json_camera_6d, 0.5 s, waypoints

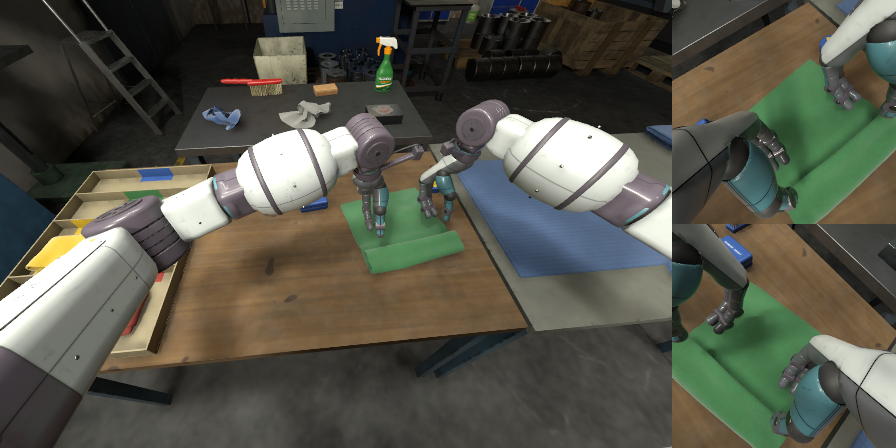R 285 -30 709, 15 94 31, -38 -23 90, 37, tips 21 30 153, 30 87 155, 6 87 155. L 112 7 679, 15 94 30, 5 30 -95, 37, tips 21 -30 153, 30 -86 155, 6 -87 155. Base. Head -6 50. Camera 1406, 0 -64 -77
{"right": {"position": [0.285, -0.030, 0.709], "rotation": [-0.913, 0.251, -0.320, -0.378, -0.234, 0.896], "gripper": 0.037, "thumb": [0.021, 0.030, 0.153], "index": [0.030, 0.087, 0.155], "middle": [0.006, 0.087, 0.155]}, "left": {"position": [0.112, 0.007, 0.679], "rotation": [0.988, -0.157, 0.002, 0.050, 0.298, -0.953], "gripper": 0.037, "thumb": [0.021, -0.030, 0.153], "index": [0.030, -0.086, 0.155], "middle": [0.006, -0.087, 0.155]}, "base": [0.000, 0.000, 0.000], "head": [-0.099, 0.881]}

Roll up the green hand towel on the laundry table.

{"right": {"position": [0.289, -0.016, 0.698], "rotation": [-0.906, 0.299, -0.300, -0.420, -0.545, 0.725], "gripper": 0.045, "thumb": [0.021, 0.025, 0.153], "index": [0.030, 0.091, 0.155], "middle": [0.006, 0.091, 0.155]}, "left": {"position": [0.117, 0.021, 0.668], "rotation": [0.994, -0.099, 0.037, 0.090, 0.611, -0.787], "gripper": 0.044, "thumb": [0.021, -0.025, 0.153], "index": [0.030, -0.091, 0.155], "middle": [0.006, -0.090, 0.155]}, "base": [0.000, 0.000, 0.000], "head": [-0.099, 0.880]}
